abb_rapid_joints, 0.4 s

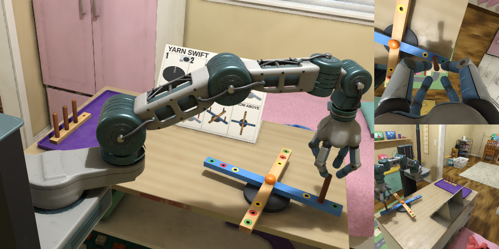R joints 50 17 54 41 -3 80 58, 383 -630 178, 5 -9 -100, -53 -85 5, 36, tips 0 -28 157, 27 0 157, 0 27 158, -27 0 157. Torso joints 584. Base. Camera -529 -485 773, 82 24 -51, 32 -95 7
MoveAbsJ [50.3,17.0,53.8,40.8,-3.1,79.7,57.6], vmax, fine, tool0;
g_MoveTo 36.0;
Set_thumb [0.0,-27.8,157.3];
Set_index [27.2,0.0,157.2];
Set_middle [0.0,27.2,157.6];
Set_ring [-27.2,0.0,157.1];
Set_torso [584.5];
Set_base [0.0,0.0,0.0];

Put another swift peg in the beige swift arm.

MoveAbsJ [43.5,23.9,44.6,55.8,-3.2,74.0,55.2], vmax, fine, tool0;
g_MoveTo 36.4;
Set_thumb [0.0,-28.0,157.4];
Set_index [27.4,0.0,157.3];
Set_middle [0.0,27.8,157.6];
Set_ring [-27.4,0.0,157.1];
